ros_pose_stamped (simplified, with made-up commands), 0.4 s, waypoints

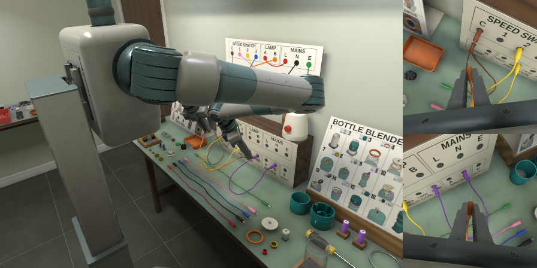R 523 -61 991, 45 -17 -88, -55 -82 -12, 11. L 543 266 988, 48 7 -87, 49 -84 21, 11. Camera -159 -741 1592, 49 74 -45, 81 -58 -7
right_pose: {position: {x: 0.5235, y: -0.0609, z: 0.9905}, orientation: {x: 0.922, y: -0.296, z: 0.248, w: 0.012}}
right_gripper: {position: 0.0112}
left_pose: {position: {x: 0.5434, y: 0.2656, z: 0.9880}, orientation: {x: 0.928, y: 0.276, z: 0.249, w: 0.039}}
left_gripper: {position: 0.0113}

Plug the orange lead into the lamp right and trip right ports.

right_pose: {position: {x: 0.5821, y: -0.0047, z: 0.9981}, orientation: {x: 0.958, y: -0.113, z: 0.256, w: -0.065}}
right_gripper: {position: 0.0000}
left_pose: {position: {x: 0.5931, y: 0.2416, z: 0.9342}, orientation: {x: 0.954, y: 0.084, z: 0.256, w: 0.132}}
left_gripper: {position: 0.0000}
